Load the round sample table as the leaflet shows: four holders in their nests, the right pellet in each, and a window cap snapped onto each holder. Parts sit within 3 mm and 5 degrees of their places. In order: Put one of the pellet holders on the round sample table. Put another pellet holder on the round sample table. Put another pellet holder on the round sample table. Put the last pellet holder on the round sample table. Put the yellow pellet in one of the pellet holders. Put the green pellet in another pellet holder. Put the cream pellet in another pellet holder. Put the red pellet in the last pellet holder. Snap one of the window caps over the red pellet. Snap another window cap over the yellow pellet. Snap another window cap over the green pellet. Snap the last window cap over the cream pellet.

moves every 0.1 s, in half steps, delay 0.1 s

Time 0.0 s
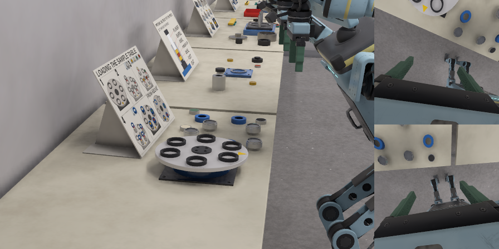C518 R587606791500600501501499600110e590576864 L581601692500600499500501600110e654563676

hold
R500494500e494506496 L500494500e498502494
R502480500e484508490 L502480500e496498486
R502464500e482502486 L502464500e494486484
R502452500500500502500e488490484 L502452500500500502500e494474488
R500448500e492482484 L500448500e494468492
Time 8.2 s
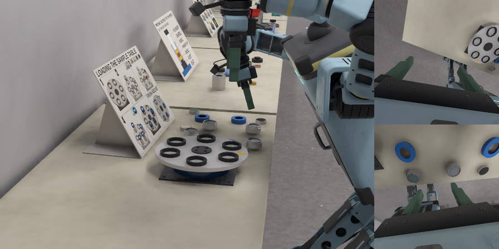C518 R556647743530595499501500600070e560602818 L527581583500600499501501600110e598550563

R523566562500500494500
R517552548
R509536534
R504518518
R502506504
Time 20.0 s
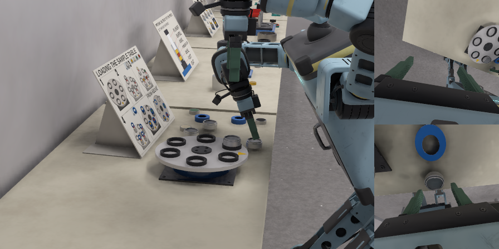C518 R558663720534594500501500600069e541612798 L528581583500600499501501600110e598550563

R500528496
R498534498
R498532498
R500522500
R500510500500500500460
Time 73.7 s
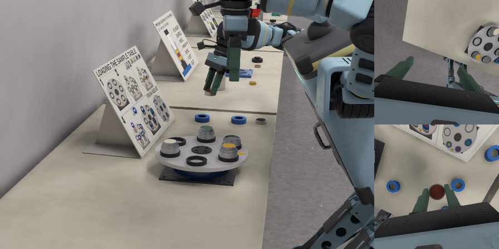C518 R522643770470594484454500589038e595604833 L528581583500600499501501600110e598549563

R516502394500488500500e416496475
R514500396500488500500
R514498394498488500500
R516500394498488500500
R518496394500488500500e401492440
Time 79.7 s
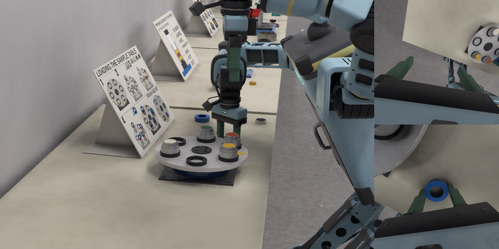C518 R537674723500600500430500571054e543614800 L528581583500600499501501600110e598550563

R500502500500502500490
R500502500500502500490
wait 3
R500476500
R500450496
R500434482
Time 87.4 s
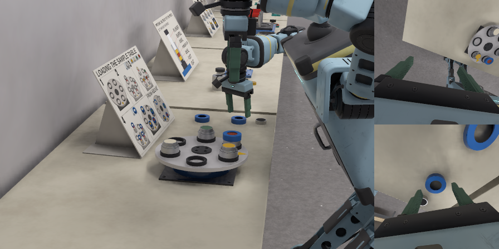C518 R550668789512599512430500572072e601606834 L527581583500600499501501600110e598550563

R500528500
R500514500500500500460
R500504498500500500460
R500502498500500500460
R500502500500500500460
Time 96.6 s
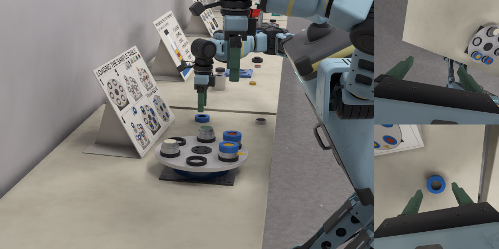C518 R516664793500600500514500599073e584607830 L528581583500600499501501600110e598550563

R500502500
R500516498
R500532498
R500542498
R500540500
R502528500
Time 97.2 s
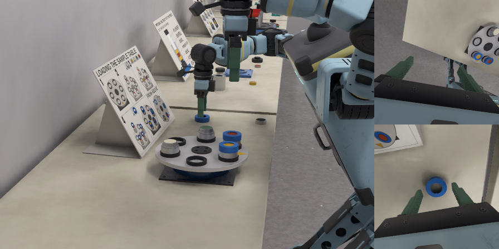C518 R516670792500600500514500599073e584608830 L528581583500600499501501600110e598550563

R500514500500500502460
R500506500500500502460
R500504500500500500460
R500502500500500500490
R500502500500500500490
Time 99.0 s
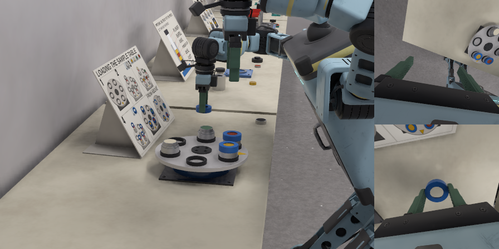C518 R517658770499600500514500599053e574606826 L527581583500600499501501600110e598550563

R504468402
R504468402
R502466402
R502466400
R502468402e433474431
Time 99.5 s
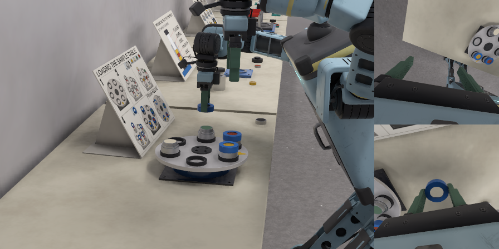C518 R518649744499600500514500599053e555602814 L527581583500600499501501600110e598550563

R502472400
R500474400
R500480398
R498486398
R496500402e457490415
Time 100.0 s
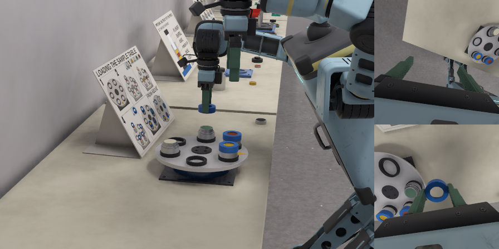C518 R518642717500600500514500599053e538597794 L527581583500600499501501600110e598550563

R495512410e465496419
R497522432e477504442
R499524458
R500516482
hold
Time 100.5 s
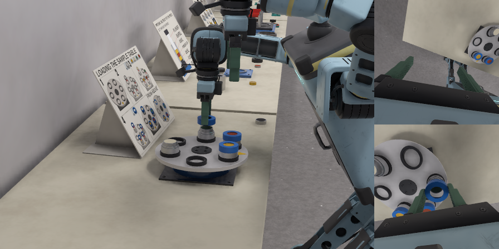C518 R518646698500600500514500599053e530596775 L527581583500600499501501600110e598549563

R500500500
hold
R500502500
R500508500
R500516500
R500520500
R500522500
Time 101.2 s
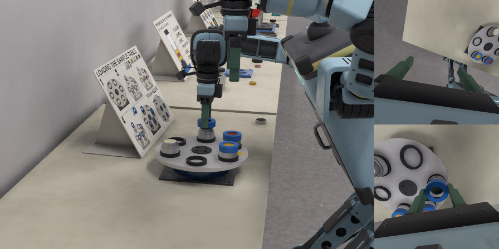C518 R518648698499600500514500599053e529598775 L528581583500600499501501600110e598549563

R500520500
R500516500
R500514500
R500516500
R498522500
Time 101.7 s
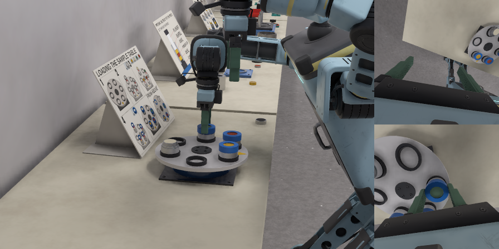C518 R518653698499600500514500599053e529600775 L528581583500600499501501600110e598549563

R498526502
R498526502
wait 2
R498516502
R498508502500500498515
R498504502
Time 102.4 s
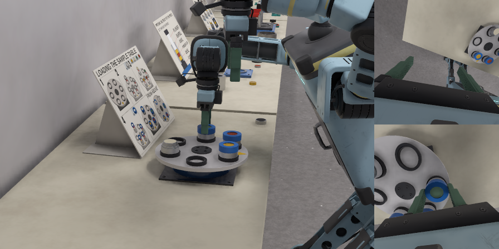C518 R518653698499600500514500599053e529601775 L528581583500600499501501600110e598550563

R500500500
hold
R502492500
R500472500
R498450502
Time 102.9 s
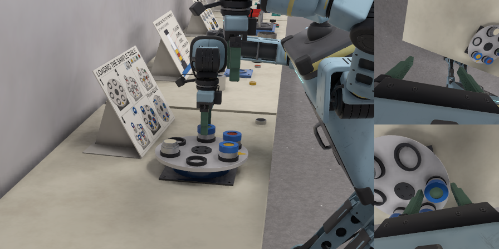C518 R518653698500600500514500599068e529601775 L528581583500600499501501600110e598549563

R494442518500498500500
R489446538500494500504
R481458568500488500500e523480556
R476470592500486500500e533488575
R476480604502484500500e539498581
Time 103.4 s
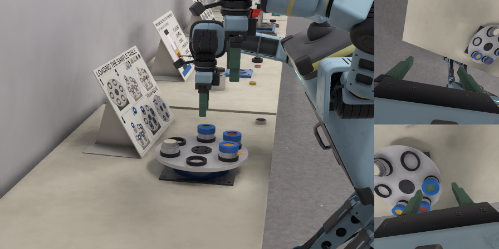C518 R515640706500600499509501600072e532595782 L528581583500600499501501600110e598550563

R476488606502482500500e543506579
R478496608500482500500e547508575
R480498608500482500500e553508575
R482502608502480500500
R480504608502478500500
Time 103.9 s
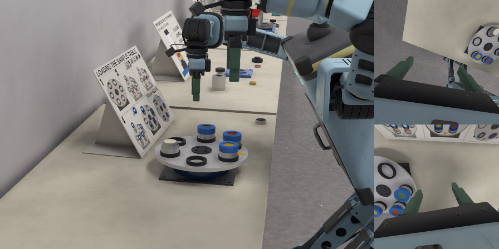C518 R509637735500600499493501600072e544596803 L528581583500600499501501600110e598550563

R480508608500478500500
R478508606500480500500
R476508606502480500500
R474508606502478500500e541504533
R472510606500478500500e536504527
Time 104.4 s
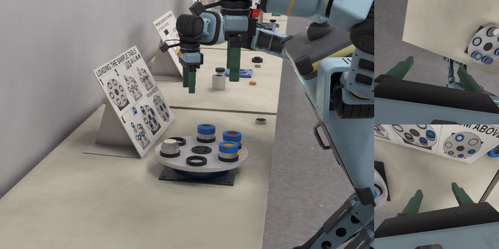C518 R503638764500600500474500596072e558600816 L528581583500600499501501600110e598550563

R468508603500478502500e526504518
R462506601502478502500e514502510
R456506599502480502500e502500502
R450512595500482500500e490502494
R446516593500482500500e482502488
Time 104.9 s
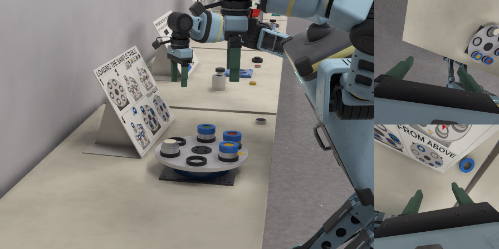C518 R494640792500600500455500589072e564601821 L528581583500600499501501600110e598550563

R449538583502482502500e476506486
R453558575502484502500
R463572557502488502500
R473582544502490502500
R484574526
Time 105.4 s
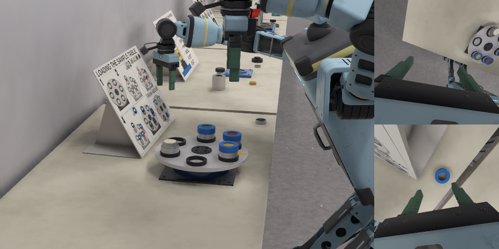C518 R482652813500600499442501582072e558604817 L527581583500600499501501600110e598550563

R492554514
R496528504
R498510500500500500500
hold
hold
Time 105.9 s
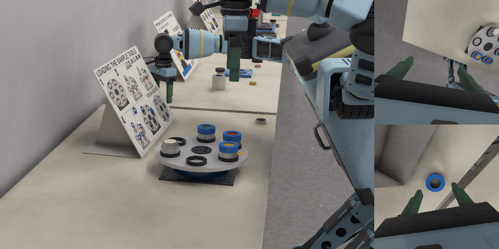C518 R479664817500600500440500580072e557608816 L528581583500600499501501600110e598550563

R498518496
R496534494
R496544494
R498540496
R500528498
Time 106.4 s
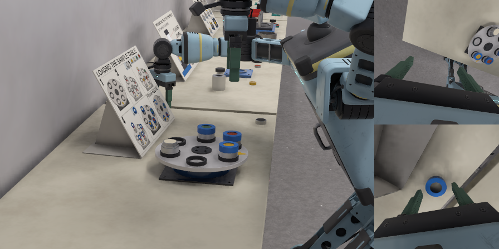C518 R479670816500600500440500580072e556611815 L527581583500600499501501600110e598550563

R500514500500500500460
R500506500500500500460
R500504500500500500460
R500502500500500500490
R500502500500500500490
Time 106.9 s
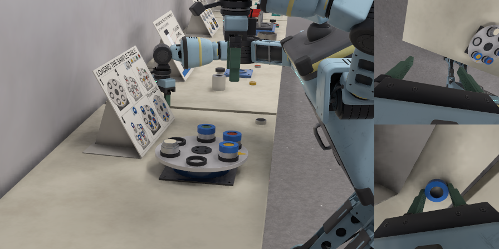C518 R479674816500600500440500580054e556613814 L528581583500600499501501600110e598550563

R500502500500500500490
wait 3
R500476500
R500448500
R500424498e502464504
R502412494e500460502
R502400490e500458500
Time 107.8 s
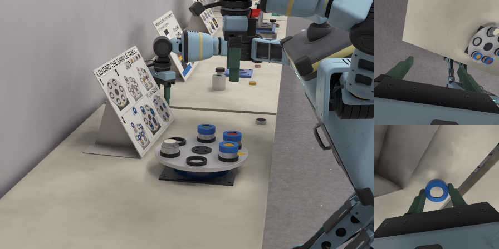C518 R479664816500600500440500580054e556609815 L527581583500600499501501600110e598550563

R502394486
R504392480
R504392472
R509398462
R513404450
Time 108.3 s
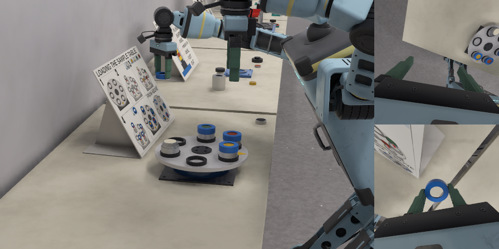C518 R479636811500600500440500580054e555598814 L528581583500600499501501600110e598550563

R519418432e496458490
R525436418e504458494
R532462407e506468498
R536488399e510480502
R538512397e506490502
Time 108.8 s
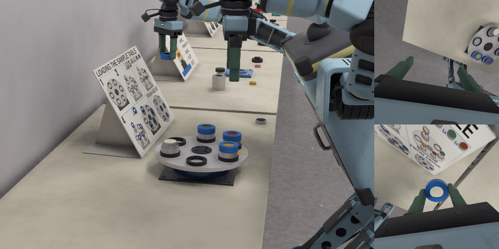C518 R485617792500600501440499580054e555588812 L528581583500600499501501600110e598550563

R538528399e500502500
R538536401e492510496
R534540399e482510488
R530538396e476504480
R526536394
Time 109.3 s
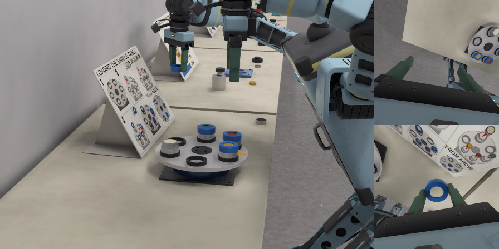C518 R495623765500600501440499580054e554588811 L528581583500600499501501600110e598550563

R522530392
R514522390
R508516390
R504514388e451490429
R498510388e453486421
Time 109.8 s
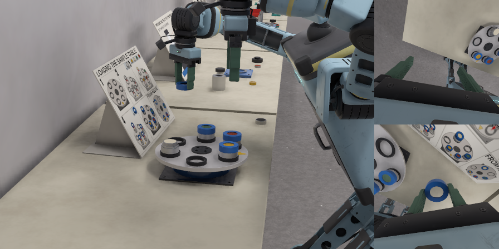C518 R500630736500600500440500580054e543588799 L528581583500600499501501600110e598550563

R494510390
R490512390
R486514390
R482520392e468502399
R480526394e474506398
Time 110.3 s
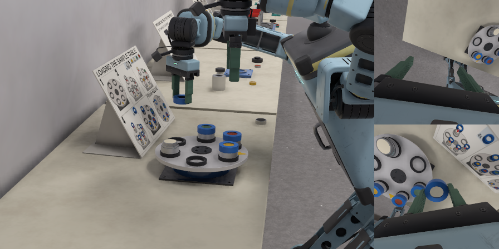C518 R499633706500600500440500580054e531587776 L527581583500600499501501600110e598550563

R478530396e480514398
R478534396e486518396
R478536400e494518394
R482538408e500524400
R487532426e505520422
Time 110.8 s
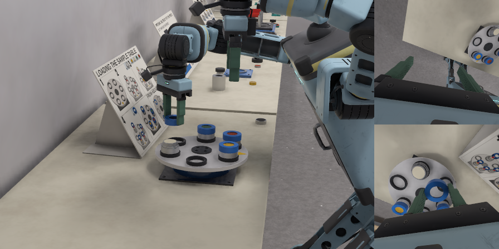C518 R493642678500600500440500580054e527590747 L527581583500600499501501600110e598550563

R493524448
R496512476
hold
hold
R500500500
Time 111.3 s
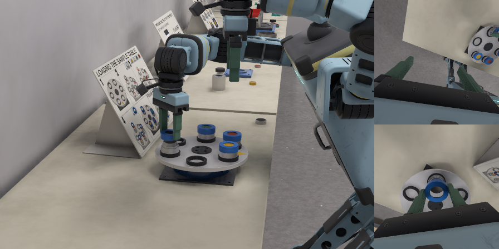C518 R491647666500600500440500580054e528594734 L528581583500600499501501600110e598550563

R500502500
R500508500
R500516500
R500520500
R500520500
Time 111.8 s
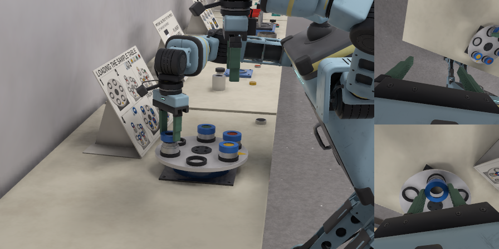C518 R491649666500600500440500580054e528595734 L528581583500600499501501600110e598550563

R500518500
R500516500
R500516500
R500516500
R498522500
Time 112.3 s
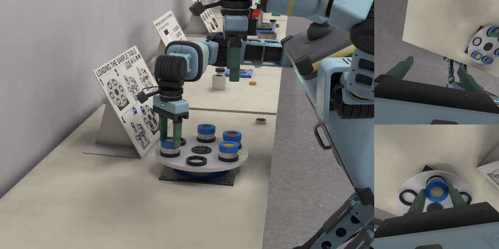C518 R491653666499600500440500580054e527597735 L528581583500600499501501600110e598550563

R498526500
R498526502
hold
R500524502
hold
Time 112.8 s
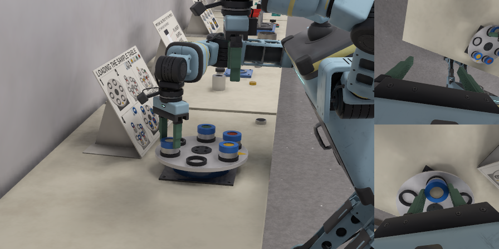C518 R491653666499600499440500580054e527598735 L528581583500600499501501600110e598550563

R500522502
R500514502
R500506502502500498514
R500504502
hold
R500496500
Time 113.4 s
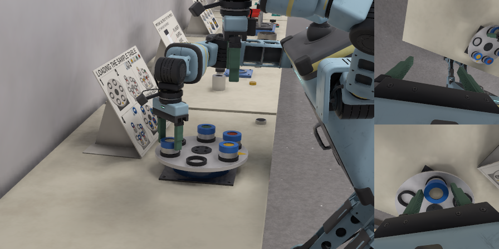C518 R491654666500600500440500580068e527598735 L527581583500600499501501600110e598550563

R500490500
R500470500
R502448500e504466498
R518438500
R538438501500500500522
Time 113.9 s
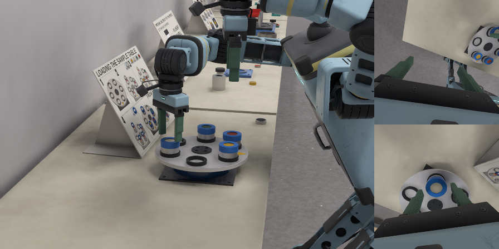C518 R492646666499600500440500580068e528594734 L527581583500600499501501600110e598550563

R552434503
R558428503
R566430503e508454518
R572436501e510456518
R570446499e510462512
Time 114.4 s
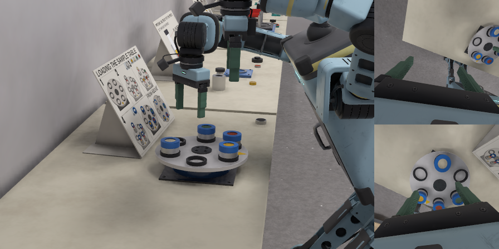C518 R507628666499600500440499580090e529583740 L527581583500600499501501600110e598550563

R560456499
R546476497
R530494498
R514502498
hold
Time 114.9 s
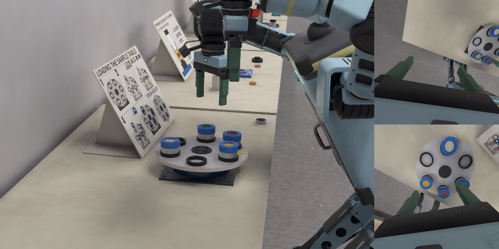C518 R520621666499600500440500580090e531577742 L528581583500600499501501600110e598550563

hold
hold
hold
hold
hold
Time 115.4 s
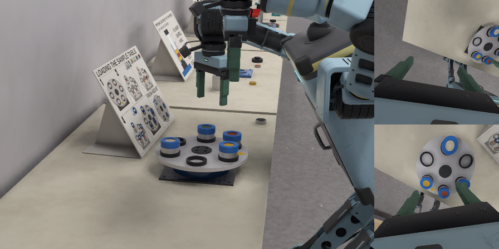C518 R520621666500600500440500580090e531577742 L528581583500600499501501600110e598550563

hold
hold
hold
hold
hold
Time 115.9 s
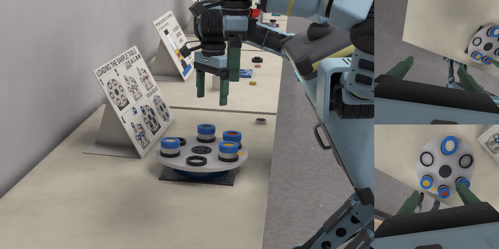C518 R520621666500600500440500580090e531577742 L528581583500600499501501600110e598550563

done
